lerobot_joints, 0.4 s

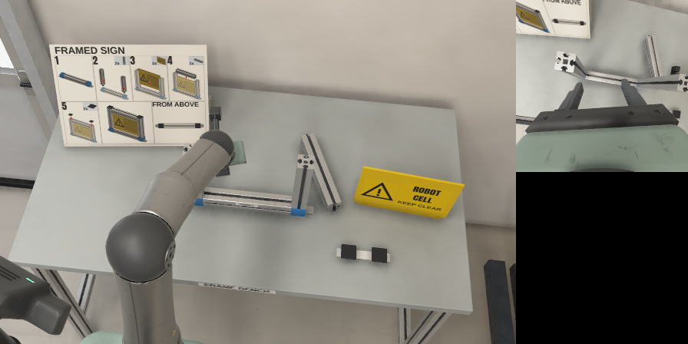R joints -3 4 -13 122 15 27 -37, 518 -61 275, 47 2 -88, 24 -97 11, 72. Torso joints 476. Camera -268 -197 1475, 54 4 -84, 10 -99 2
{"j1.pos": -3.0, "j2.pos": 4.1, "j3.pos": -13.5, "j4.pos": 121.8, "j5.pos": 14.7, "j6.pos": 27.3, "j7.pos": -37.0, "grip.pos": 65, "t1.pos": 475.6}

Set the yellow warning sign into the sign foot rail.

{"j1.pos": 3.2, "j2.pos": 8.7, "j3.pos": -15.6, "j4.pos": 112.8, "j5.pos": 12.4, "j6.pos": 39.3, "j7.pos": -54.4, "grip.pos": 65, "t1.pos": 475.6}
